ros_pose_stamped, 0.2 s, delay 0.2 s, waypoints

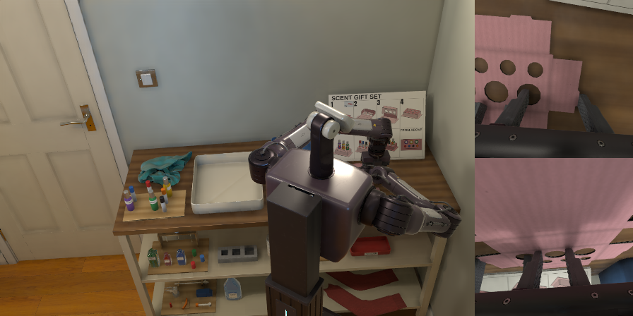R 540 81 18, 56 41 -72, -59 81 1, 31. L 607 30 14, -1 2 -100, 59 -81 -2, 68. Base. Camera -944 -508 1440, 60 50 -63, 58 -81 -9
right_pose: {position: {x: 0.5399, y: 0.0806, z: 0.0182}, orientation: {x: -0.286, y: 0.881, z: 0.119, w: 0.358}}
right_gripper: {position: 0.0310}
left_pose: {position: {x: 0.6069, y: 0.0301, z: 0.0145}, orientation: {x: -0.951, y: -0.310, z: 0.003, w: 0.010}}
left_gripper: {position: 0.0683}
base: {forward: 0.0000, left: 0.0000, turn_left: 0.000}

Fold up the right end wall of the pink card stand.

right_pose: {position: {x: 0.5399, y: 0.0772, z: 0.0078}, orientation: {x: -0.284, y: 0.886, z: 0.113, w: 0.348}}
right_gripper: {position: 0.0312}
left_pose: {position: {x: 0.6044, y: 0.0337, z: 0.0237}, orientation: {x: -0.951, y: -0.309, z: 0.007, w: 0.010}}
left_gripper: {position: 0.0670}
